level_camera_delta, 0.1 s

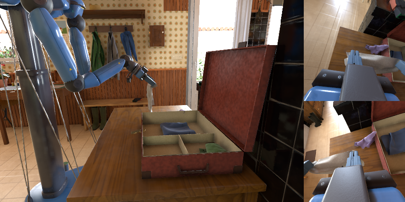R 3 155 1074, 75 65 13, 6 12 -99, 2. L -5 155 1254, 76 65 -4, 6 -12 -99, 2. Base. Camera 388, -1 24 97, 100 2 0

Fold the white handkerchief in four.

R491519500499500502503 L491519499500500503498 B500500500
